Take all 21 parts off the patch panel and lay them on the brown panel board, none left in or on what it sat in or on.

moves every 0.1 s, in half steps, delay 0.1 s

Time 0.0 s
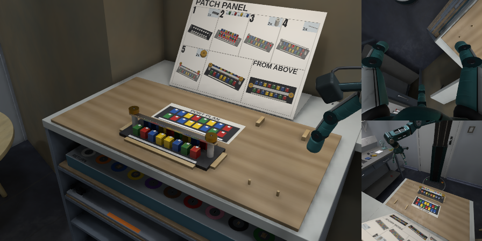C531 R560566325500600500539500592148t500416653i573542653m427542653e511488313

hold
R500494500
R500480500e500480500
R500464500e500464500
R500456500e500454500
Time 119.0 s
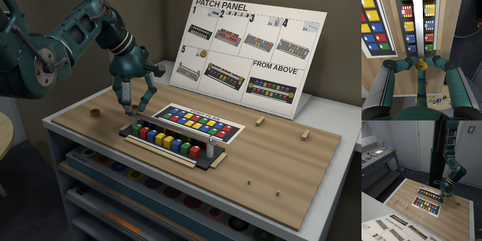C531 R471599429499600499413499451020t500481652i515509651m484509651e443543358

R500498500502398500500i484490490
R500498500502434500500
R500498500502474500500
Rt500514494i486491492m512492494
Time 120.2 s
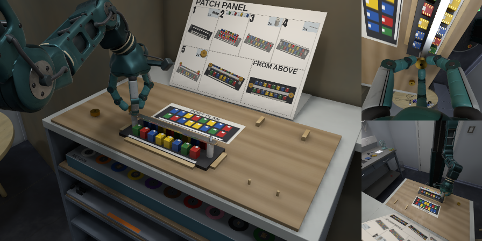C531 R471598429499600500422500437025t500478652i518510652m482510651e444546353

R500500500500610500500t500495500i506503500m496502501
R500500500498612500500i505503501m496502501
R500500500498612500500
R500500500498610500500m498501501
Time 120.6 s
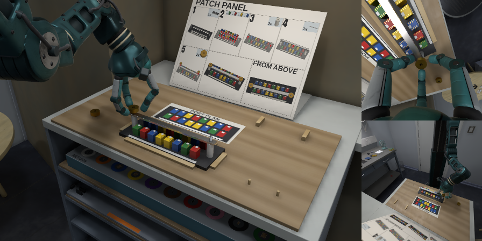C531 R471598429499600501401499514036t500473652i523513652m478513652e443540365

R500500500498610500500
R502498500498606500500
R502498498498568500500
R502498498498526500500
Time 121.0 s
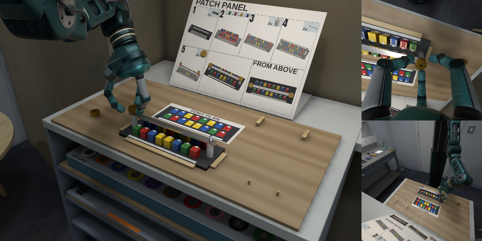C531 R471598429500600500439500579038t500473652i524514652m477513652e447529378

hold
hold
R500504502t500501500i499499500m502499500
R500506502t500504500i497498500m504498500
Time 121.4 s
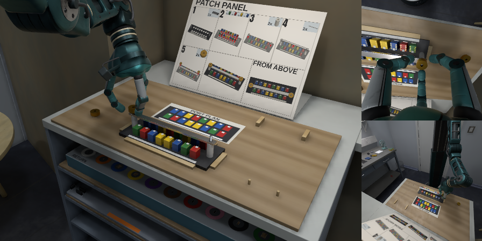C531 R471598429500600500443500582038t500473652i524514652m477513652e448526380

R500504502m504497500
Rt500504500i496498500m504497500
R500500500t500504500i496498500m504498500
R500500500502492500500t500504500
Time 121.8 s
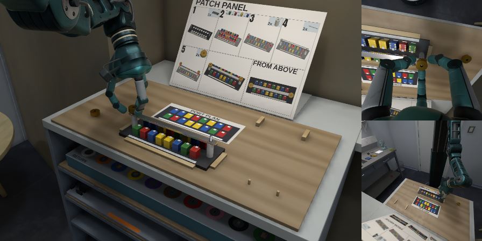C531 R471599429500600500443500582028t500477652i520512652m481511653e448526381

R500500500502454500500t500499500i499500500
R498502500500412500500t500505497i493496496m509495495
R500500498500392500500t500512494i485491492m516491491
R500500498500388500500t500518491i479488487m523487485
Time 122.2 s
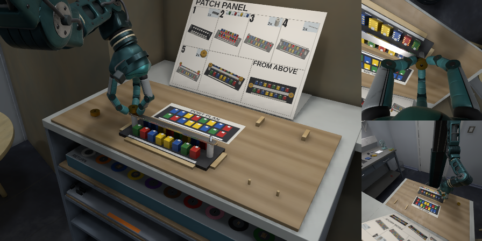C531 R471599430499600500414499550022t500480651i517510651m484509652e446531375

R500500498502388498500t500522488i473484481m529483479
R499498496502388498500t500522487i471483479m530483477
R499498496502388500500t500521488m529483478
R499498496500388500500i472484480m528484479
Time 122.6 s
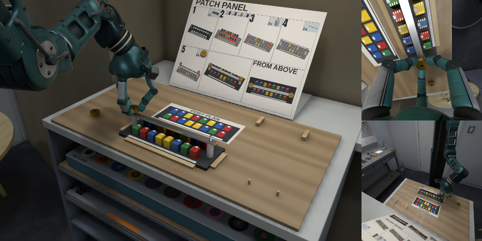C531 R471599430499600500405499470019t500482650i516509651m485508651e443542361

R501498496502390500500
R502498498502396500500t500521489
R502498498504434499500
R502498500504474499500
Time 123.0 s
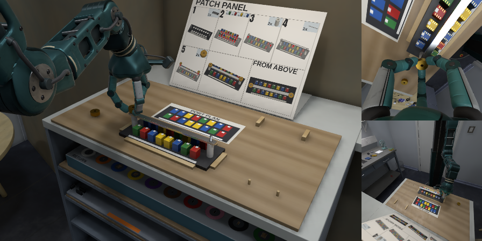C531 R471599430500600499452500412019t500482650i516509651m485508651e444546351

R502498500
Rt500520489i472484481m528485480
Rt500516492i477487486m523488486
R502496500500504502500t500506497i491495495m509495495
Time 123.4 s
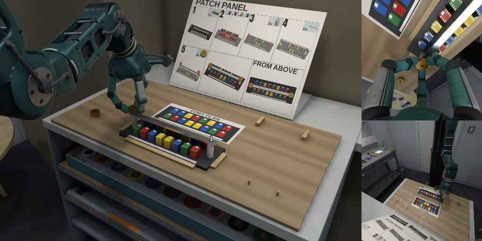C531 R471599430501600501457501410019t500482650i516509651m485508651e445547350

R502496500498510502500t500499500i500500501m499500500
R500494498498544500500t500499500i501501500
R500494498500586500500t500499500i501501500m499500500
R498496498500606500500t500499499i502501499m499501499
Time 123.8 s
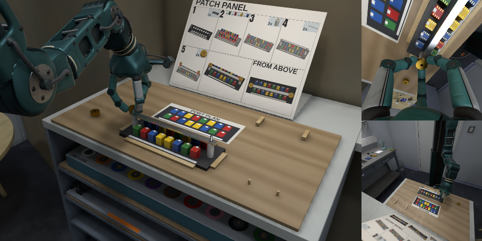C531 R471598429499600500437500422024t500479651i518510652m483510652e444546351

R498498500500610500500t500498499i503502499m497502499
R498498502500612500500t500497499i502501500
R500500502498612500500
R500500502498610500500
